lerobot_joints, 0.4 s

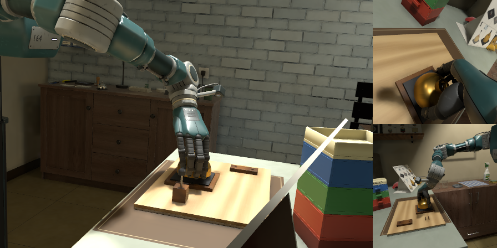R joints 81 20 -107 91 -126 95 -45, 557 -62 48, 0 1 -100, 53 -85 -1, 75, tips 15 5 125, 21 95 127, 4 93 125, -13 91 121, -28 93 107. Torso joints 761. Base. Camera 714 -890 321, -21 96 -20, 97 23 8
{"j1.pos": 81.5, "j2.pos": 20.1, "j3.pos": -107.2, "j4.pos": 90.6, "j5.pos": -125.7, "j6.pos": 95.3, "j7.pos": -45.2, "grip.pos": 78, "thumb_x.pos": 14.6, "thumb_y.pos": 4.5, "thumb_z.pos": 124.7, "index_x.pos": 20.5, "index_y.pos": 95.1, "index_z.pos": 126.8, "middle_x.pos": 3.8, "middle_y.pos": 93.5, "middle_z.pos": 125.4, "ring_x.pos": -12.6, "ring_y.pos": 91.4, "ring_z.pos": 121.4, "little_x.pos": -27.6, "little_y.pos": 92.8, "little_z.pos": 107.5, "t1.pos": 760.9, "forward.pos": 0.0, "left.pos": 0.0, "turn_left.pos": 0.0}

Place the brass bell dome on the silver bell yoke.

{"j1.pos": 79.4, "j2.pos": 14.8, "j3.pos": -103.4, "j4.pos": 79.1, "j5.pos": -116.4, "j6.pos": 104.4, "j7.pos": -31.0, "grip.pos": 80, "thumb_x.pos": 14.7, "thumb_y.pos": 3.3, "thumb_z.pos": 124.7, "index_x.pos": 20.8, "index_y.pos": 96.0, "index_z.pos": 126.4, "middle_x.pos": 3.7, "middle_y.pos": 94.5, "middle_z.pos": 125.4, "ring_x.pos": -12.6, "ring_y.pos": 93.4, "ring_z.pos": 121.4, "little_x.pos": -27.8, "little_y.pos": 94.0, "little_z.pos": 106.9, "t1.pos": 761.3, "forward.pos": 0.0, "left.pos": -0.3, "turn_left.pos": 0.0}
